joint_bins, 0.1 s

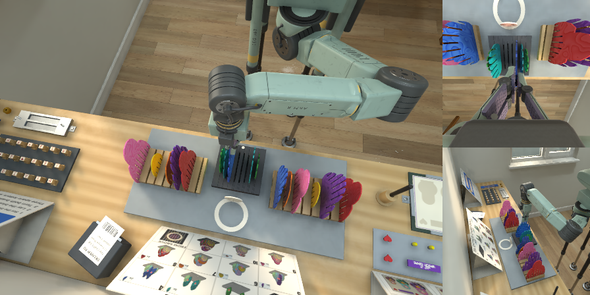R joints -43 110 67 112 63 102 104, 609 -124 1008, 1 1 -100, 1 -100 -1, 2. Torso joints 610. Camera 870 -55 1650, -36 -14 -92, -22 97 -6

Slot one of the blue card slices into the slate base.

128 128 128 129 128 128 128 0 128
